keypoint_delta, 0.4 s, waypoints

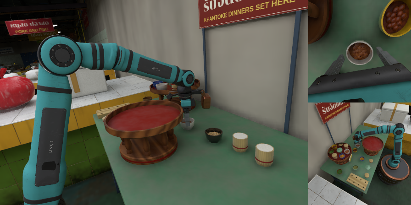R 121 415 897, 0 100 0, 10 0 99, 98. Base. Camera 465, -4 31 95, 99 13 0

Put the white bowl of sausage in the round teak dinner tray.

R500512499504501541496501461 B500500500
